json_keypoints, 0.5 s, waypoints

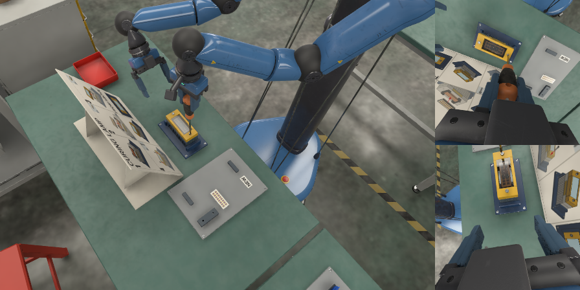R 512 -294 952, 0 57 -82, 100 0 -1, 92. L 522 -98 1077, 1 -1 -100, -20 98 -1, 31. Base. Camera 844 347 1824, -35 -34 -88, -76 65 5
{"right": {"points": [512.6, -363.1, 1050.6, 456.4, -294.0, 952.6, 568.0, -294.3, 952.1]}, "left": {"points": [520.4, -96.9, 1197.3, 516.7, -73.3, 1077.0, 526.6, -123.2, 1077.7]}, "base": [0.0, 0.0, 0.000]}

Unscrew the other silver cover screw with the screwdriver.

{"left": {"points": [521.6, -98.5, 1197.7, 520.7, -89.8, 1077.6, 524.8, -109.8, 1077.8]}, "base": [0.1, -0.1, 0.000]}
